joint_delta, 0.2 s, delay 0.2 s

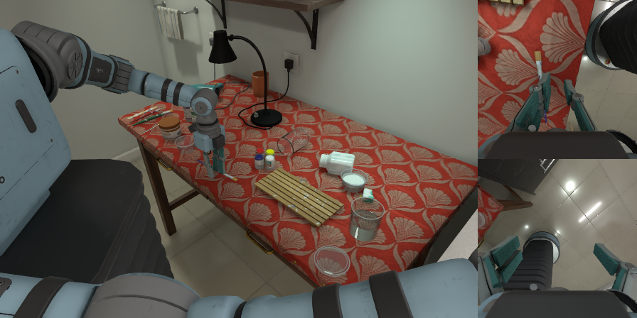R joints 70 0 45 0 -115 0, 553 -212 266, 0 0 -100, 0 -100 0, 120. L joints -21 63 97 60 -72 -32, 242 470 44, 0 0 -100, -62 -78 0, 24. Torso joints 389. Camera 417 -304 651, -10 80 -59, 99 7 -7

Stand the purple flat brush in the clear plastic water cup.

R499500501500499500500 L452562499554555506500
